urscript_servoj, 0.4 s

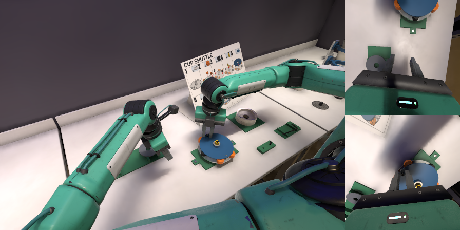R joints 74 5 -86 94 -106 94 128, 494 100 919, 0 -1 -100, -65 -76 1, 17. L joints 57 70 -65 119 94 -77 -51, 471 299 947, -3 -35 -94, -100 9 0, 44. Torso joints 664. Base. Camera 80 485 1471, 68 -36 -64, -47 -88 0
servoj([1.2910, 0.0945, -1.5064, 1.6360, -1.8470, 1.6335, 2.2276]) # right
rq_move(216) # right
servoj([1.0020, 1.2291, -1.1317, 2.0698, 1.6336, -1.3405, -0.8974]) # left
rq_move(153) # left
set_torso([0.664])
set_base([0.000, 0.000, 0.0000])

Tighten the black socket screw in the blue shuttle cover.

servoj([1.3510, 0.0991, -1.5723, 1.6363, -1.7863, 1.5659, 1.2560]) # right
